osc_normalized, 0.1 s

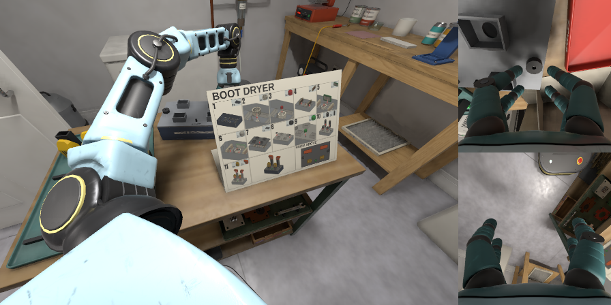R 381 -260 184, 0 0 -100, 0 100 0, 112, tips 19 -66 131, 19 66 131, -19 66 131, -19 -66 131. L 532 433 113, -18 -19 -97, 73 -69 0, 36, tips 19 27 131, 19 -26 131, -19 -26 131, -19 25 131. Base. Head 42 48. Camera 112 53 473, 49 45 -75, 67 -74 0

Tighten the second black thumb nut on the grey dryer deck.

[0.000, 0.000, 0.000, 0.000, 0.000, 0.000, -1.00, 0.000, 0.000, 0.000, 0.000, 0.000, 0.000, 0.000, 0.000, 0.000, 0.000, 0.000, 0.000, 0.004, -0.005, 0.005, 0.002, 0.003, 0.117, 0.35, 0.000, 0.000, 0.000, 0.000, 0.000, 0.000, 0.000, 0.000, 0.000, 0.000, 0.000, 0.000, 0.000, 0.000, 0.000, 0.000, 0.000]
